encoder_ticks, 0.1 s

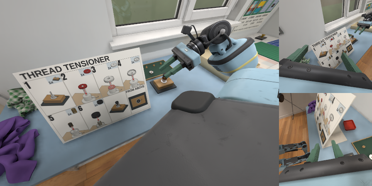R joints 13 63 49 127 -62 83 -37, 374 -353 954, 34 72 -61, 91 -42 1, 40. L joints 89 57 -15 143 -97 64 3, 422 147 1109, 59 -76 -28, -79 -47 -38, 110. Torso joints 305. Base. Head -42 50. Camera 202 -52 1201, 48 -43 -76, -67 -74 0
2192,2765,2601,3499,1340,2996,1630,40,3063,2691,1878,3679,946,2781,2084,110,305,0,0,2048,1569,2616

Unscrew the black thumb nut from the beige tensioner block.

2181,2836,2597,3469,1301,3029,1656,40,3062,2691,1878,3679,947,2781,2084,110,305,0,0,2048,1571,2616
